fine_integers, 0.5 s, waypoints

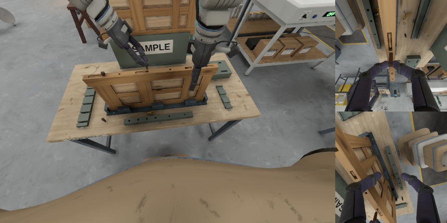R 379 -136 312, 1 3 -100, -93 37 0, 45, tips 0 -31 146, 0 30 146. L 499 27 320, -1 -50 -87, 100 -1 -1, 3, tips 0 9 145, 0 -11 146. Base. Camera 108 -9 609, 47 -7 -88, -13 -99 0
37902,-13582,31241,-17541,25744,233,4470,0,-3095,14560,0,3034,14623,49920,2718,31957,19377,19254,-5213,304,0,902,14501,0,-1062,14620,0,0,0

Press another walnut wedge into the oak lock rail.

37915,-13606,31209,-17550,25763,222,4494,0,-3147,14558,0,3103,14615,49903,2890,31808,19391,19248,-5208,0,0,-1567,13018,0,2673,12098,4,1,1
